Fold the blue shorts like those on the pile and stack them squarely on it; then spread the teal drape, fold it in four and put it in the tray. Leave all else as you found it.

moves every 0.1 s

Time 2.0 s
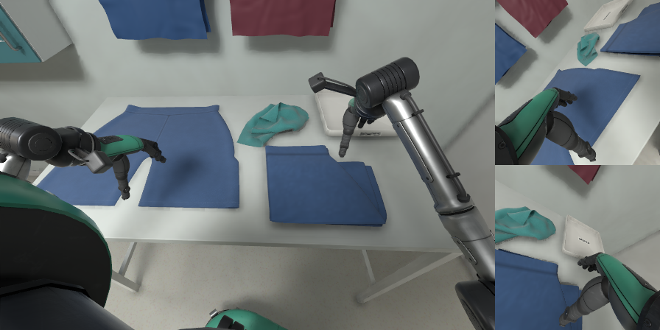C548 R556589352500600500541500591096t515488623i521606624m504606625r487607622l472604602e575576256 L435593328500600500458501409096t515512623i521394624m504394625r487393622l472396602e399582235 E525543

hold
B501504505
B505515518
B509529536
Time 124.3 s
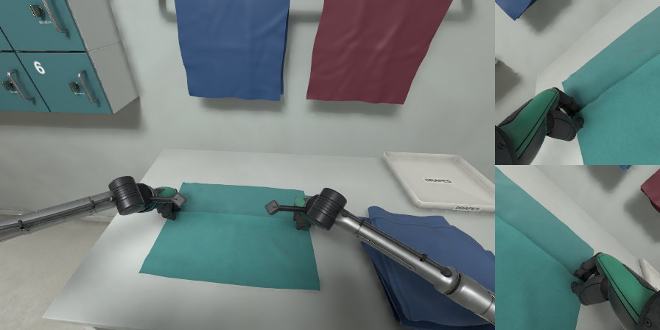C537 R534626345500600501508499600000t518545621i521559626m504555624r487552622l472554609e595580261 L441626354500600501492501400000t517456621i522442626m504443625r487447622l472445609e385554268 E506531

R501478500501502499500r500498500l500499500 L499478501t501481491i498518493
R500471500l500499500 L500471500501501500500m501508497r500501500l500501500
R500467500502501500500t501520490i498481492m501494497l500499500 L500467500501501500500t501480491
R499466500502500500500l500499500 L500465500502501500500i498518493
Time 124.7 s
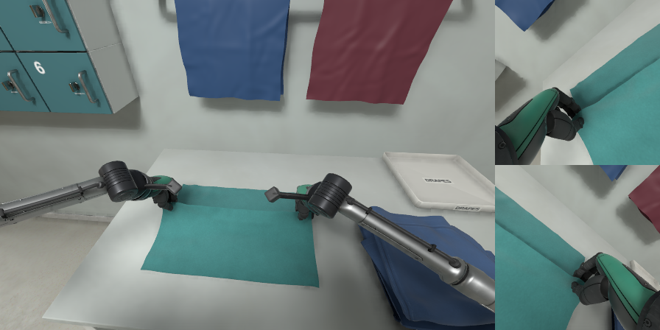C537 R534615345501600503510497599000t517545621i522558626m504554624r487550622l472553609e596578262 L441615354500600503491503400000t517456621i521442626m504443625r487448622l472446609e383551266 E506531

R499466501502500500500 L499465500502500499500i499519493r500501500l500501500
R499465502502499500500t502519491e503488508 L498466500503499499500t502480490m500508496
R498466504503498500500e502487508 L497466499504498500500t502479490i500520492r500501500
R497467507505497499500 L496467498504497500500r500501500l501501500
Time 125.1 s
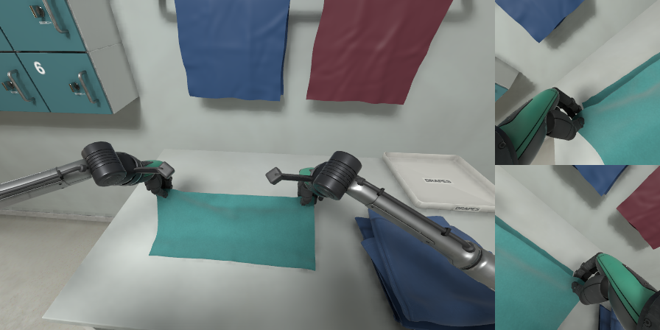C537 R534602346501600507509493599000t516546621i521558626m504554624r487550622l472552609e597574265 L440602354501600507492507401000t517456622i522442626m504444625r487449622l472447609e381547264 E506531

R495468509505496500500m500493497 L495467497505496500500
R494469512506495500500 L493469496505495500500
R493469515506494500500 L492470496506494500500
R492473518507493500500l500499500 L491474495507493500500
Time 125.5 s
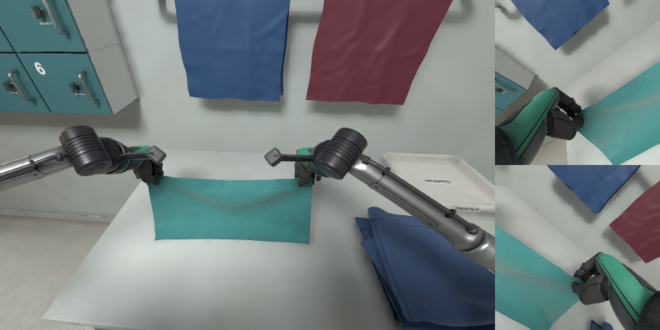C537 R531588352500599515501485599000t516546621i520558626m503554624r487550622l472552609e596571268 L437588353500599516500516401000t517456622i522442627m503444625r487450622l473448609e378543260 E506531

R490477521508492500500i499480492 L490478493508492500500
R488485524509491500500 L489484492509491500500
R486492526510489501500t503520490r500499500 L488492492509490501500
R484497528510489501500 L488498492508489501500
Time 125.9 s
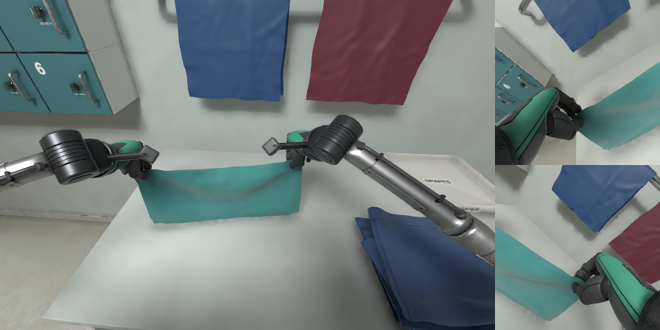C537 R527583361498597526490474596000t515545621i518559626m503554624r487550622l472551609e593569272 L434582351497596526510527404000t517456622i522442627m503444625r487450622l473448609e376541255 E506531

R484499529509489502500 L489499493508489501500
R483500529508489502500 L490500493507489501500
R483501528508489502500e490497509 L491500493507489502500
R482501527507489502500 L492500493506488502500
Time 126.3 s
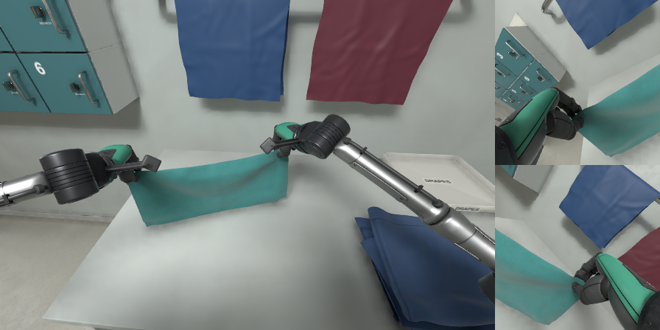C537 R519582374490593536474463589000t515545621i518559626m503554624r487549622l472551609e589568275 L429582348490593537526538411000t517456622i522442627m503443625r487450622l473448609e375540252 E506531

R482500527507489502500 L492500493506488502500
R480500527507489503500 L493500494506489503500
R480500527507489503500 L493500494506489503500
R480501526506489503500 L494501494505489503500
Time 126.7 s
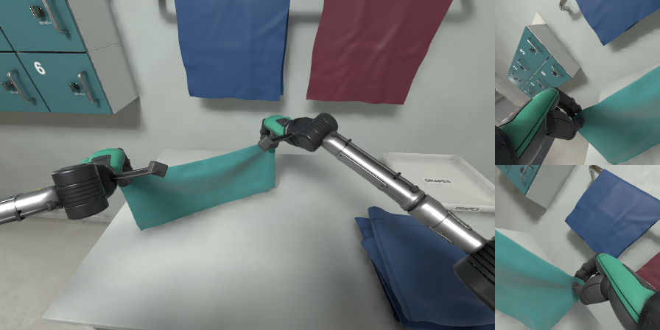C537 R511582385481589542463454581000t515545621i518559626m503554624r487549622l472551609e582566280 L425582346481589542538546420000t517456622i523442627m503443625r487450622l473448609e375542254 E506531

R480501526505489503500 L495501495504489503500
R479501525505489503500 L495500496504490503500
R478501525505489503500 L496500496505490503500m501509496e506504512
R479501524505490503500 L496500496504490503500e506505512
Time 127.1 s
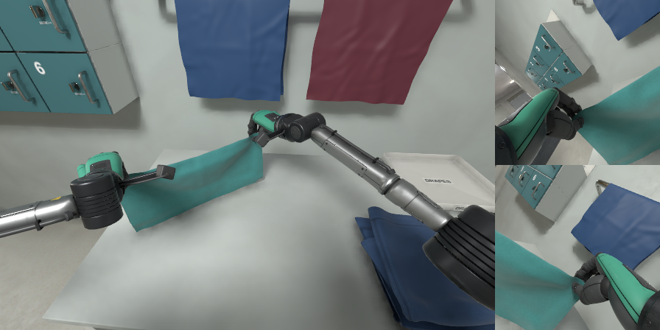C537 R502582395472586543452448571000t515546621i518559626m503554624r487549622l472551609e573562285 L423582344472585544547553429000t517456622i523442627m504443625r487450622l473448609e377545257 E506531

R481500522505491503500 L497500497504490503500e507507513
R484500518504493503500 L498501497503492503500r500501500
R488500514503495502500 L499500498502494502500
R492501508502497502500 L500500499501496501500
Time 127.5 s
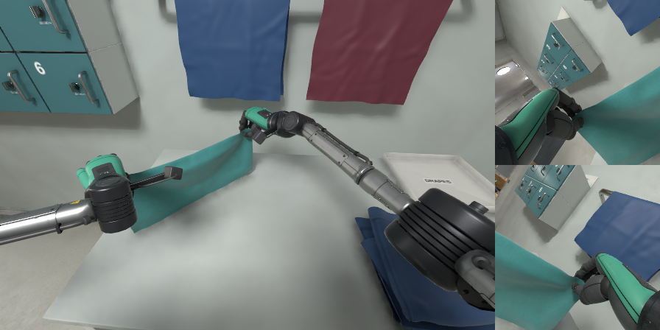C537 R495582402465583544448444564000t515546621i518559626m503554624r487549622l472551609e560558289 L422582343465583544552556436000t517456622i523442627m504443626r487451622l473448609e379547261 E506531

hold
hold
L500499499
hold
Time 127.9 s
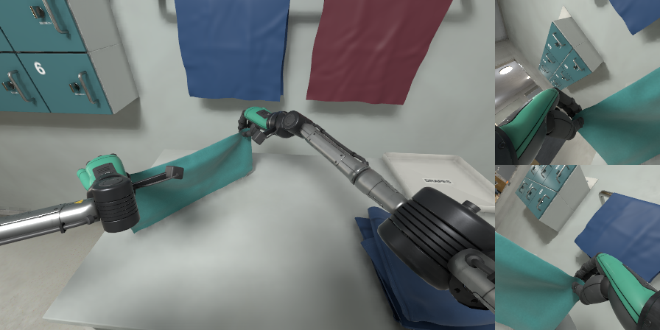C537 R495582403464582545448443563000t515546621i518559626m503554624r487549622l472551609e557557289 L422582343464582544553557437000t517456622i523442627m504443626r487451622l473448609e380548262 E506531

hold
hold
hold
hold
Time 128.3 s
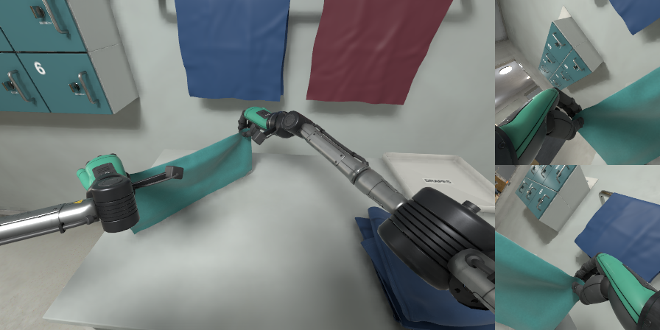C537 R495582403464582545448443563000t515546621i518559626m503554624r487549622l472551609e558557289 L422582343464582544553557437000t517456622i523442627m504443626r487451622l473448609e380548262 E506531

hold
hold
hold
hold
